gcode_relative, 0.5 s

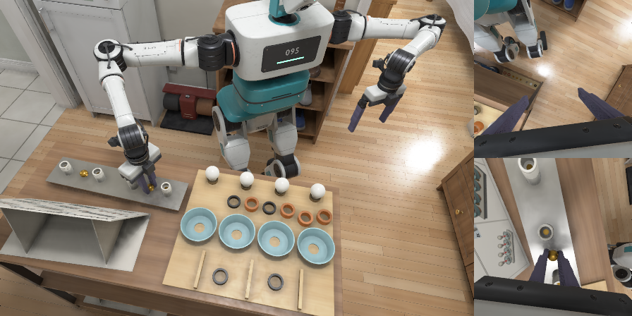R 256 -545 45, 0 0 -100, -55 83 0, 23. L 344 250 162, 0 0 -100, 0 100 0, 128. Base. Camera 865 -495 935, -55 25 -79, 37 93 3

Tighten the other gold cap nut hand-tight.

T1 G91 G1 X-0.3 Y0.1 Z0.3 A0.0 B0.0 C-5.8 S34.5
